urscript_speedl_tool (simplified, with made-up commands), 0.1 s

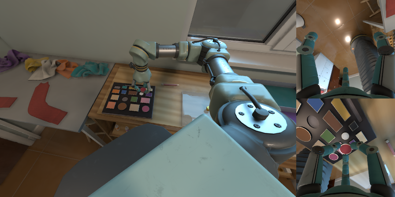R -28 509 433, 1 100 -1, 98 -1 22, 30, tips 0 -23 147, 20 11 147, -20 11 147. L -646 257 -23, 0 100 0, 20 0 98, 142, tips 0 82 147, 71 -41 147, -71 -41 147. Base. Head -34 54. Camera 599, 0 81 58, 100 0 0

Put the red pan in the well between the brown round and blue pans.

right: speedl(in_tool([-0.002, -0.223, 0.058, 0.02, -0.01, 0.12]), a=5)
right: rq_move(228)
right: set_thumb([0.000, 0.000, 0.000])
right: set_index([0.000, 0.000, 0.000])
right: set_middle([0.000, 0.000, 0.000])
left: speedl(in_tool([0.004, -0.003, 0.002, 0.00, 0.00, 0.00]), a=5)
left: rq_move(0)
left: set_thumb([0.000, 0.000, 0.000])
left: set_index([0.000, 0.000, 0.000])
left: set_middle([0.000, 0.000, 0.000])
set_base([0.000, 0.000, 0.00])
set_head([0.00, 0.00])
